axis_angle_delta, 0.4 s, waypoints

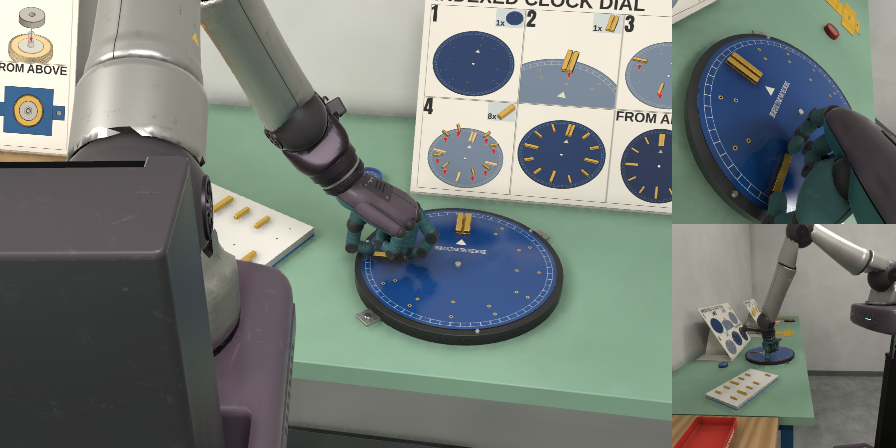R 500 -200 20, 0 0 -100, -17 -99 0, 26, tips 16 19 107, 16 75 108, 6 45 63, -10 43 56, -22 42 51. Base. Camera -539 -171 812, 82 3 -58, 2 -100 -2

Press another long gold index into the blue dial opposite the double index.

position: 0.8 1.6 2.6; rotation: -0.01 0.02 1.00 3.8; gripper: 3.0; thumb: 0.0 -0.2 0.0; index: 0.0 0.2 0.0; middle: 0.0 -0.1 0.8; ring: 0.0 -0.2 0.6; little: 0.1 -0.3 0.4
base: 0.0 0.0 0.0
